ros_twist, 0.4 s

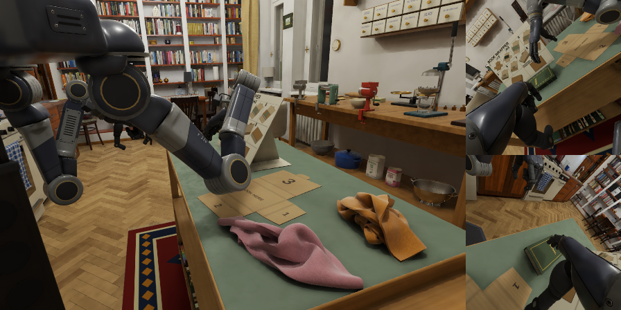R 461 -181 118, 0 0 -100, 22 98 0, 96, tips 15 -26 115, 21 119 115, 4 121 117, -12 121 113, -28 116 93. L 316 74 128, 10 -8 -99, -75 65 -12, 37, tips 14 -11 113, 15 -83 114, 7 -44 74, -10 -40 66, -21 -39 59. Base. Camera -268 -640 368, 83 46 -32, 48 -88 -4

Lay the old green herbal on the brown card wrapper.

right_twist: {linear: {x: 0.041, y: 0.078, z: -0.006}, angular: {x: -0.01, y: 0.00, z: 0.70}}
right_gripper: {position: 0.096}
right_thumb: {thumb_x: 0.000, thumb_y: 0.000, thumb_z: 0.000}
right_index: {index_x: 0.000, index_y: 0.000, index_z: 0.000}
right_middle: {middle_x: 0.000, middle_y: 0.000, middle_z: 0.000}
right_ring: {ring_x: 0.000, ring_y: 0.000, ring_z: 0.000}
right_little: {little_x: 0.000, little_y: 0.000, little_z: 0.000}
left_twist: {linear: {x: 0.000, y: 0.000, z: 0.000}, angular: {x: 0.00, y: 0.00, z: 0.00}}
left_gripper: {position: 0.038}
left_thumb: {thumb_x: 0.000, thumb_y: 0.000, thumb_z: 0.000}
left_index: {index_x: 0.000, index_y: 0.000, index_z: 0.000}
left_middle: {middle_x: 0.000, middle_y: 0.000, middle_z: 0.000}
left_ring: {ring_x: 0.000, ring_y: 0.000, ring_z: 0.000}
left_little: {little_x: 0.000, little_y: 0.000, little_z: 0.000}
cmd_vel: {linear: {x: 0.000, y: 0.000}, angular: {z: 0.000}}
